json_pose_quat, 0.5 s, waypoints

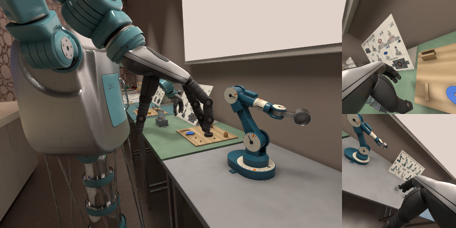R 347 -434 1163, 0 0 -100, 100 0 0, 96, tips 15 -12 123, 21 106 124, 4 106 125. L 364 460 979, 0 0 -100, -45 -89 0, 63, tips 15 -8 124, 21 -86 125, 4 -86 126. Base. Camera 359 -775 1264, -3 97 -23, 100 2 -7
{"right": {"position": [0.347, -0.434, 1.163], "rotation": [0.000, 0.707, 0.707, -0.001], "gripper": 0.096, "thumb": [0.015, -0.012, 0.123], "index": [0.021, 0.106, 0.124], "middle": [0.004, 0.106, 0.125]}, "left": {"position": [0.364, 0.460, 0.979], "rotation": [0.002, -0.973, 0.229, -0.001], "gripper": 0.063, "thumb": [0.015, -0.008, 0.124], "index": [0.021, -0.086, 0.125], "middle": [0.004, -0.086, 0.126]}, "base": [0.000, 0.000, 0.000]}

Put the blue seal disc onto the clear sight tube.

{"right": {"position": [0.346, -0.434, 1.163], "rotation": [0.001, 0.707, 0.707, -0.001]}, "left": {"position": [0.421, 0.377, 0.945], "rotation": [0.001, -0.996, 0.090, -0.001], "index": [0.021, -0.087, 0.125]}}
